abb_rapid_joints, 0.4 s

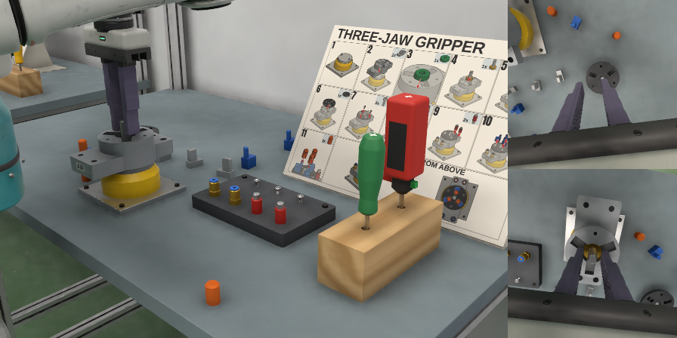R joints 97 -1 -90 98 97 -89 84, 330 84 126, 0 0 -100, -25 97 0, 30. L joints 90 64 -75 114 96 -104 65, 403 299 175, 0 0 -100, -25 97 0, 30. Torso joints 380. Base. Camera 53 -853 414, 46 81 -37, 86 -50 -3
T_ROB_R: MoveAbsJ [96.5,-1.2,-90.3,97.7,96.7,-88.8,84.3], vmax, fine, tool0;
T_ROB_R: g_MoveTo 30.2;
T_ROB_L: MoveAbsJ [89.7,64.0,-74.5,114.0,96.1,-103.9,65.2], vmax, fine, tool0;
T_ROB_L: g_MoveTo 30.0;
Set_torso [380.4];
Set_base [0.0,0.0,0.0];

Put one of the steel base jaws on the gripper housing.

T_ROB_R: MoveAbsJ [97.2,-1.2,-89.4,97.5,97.5,-89.6,84.2], vmax, fine, tool0;
Set_base [-0.1,0.0,0.0];
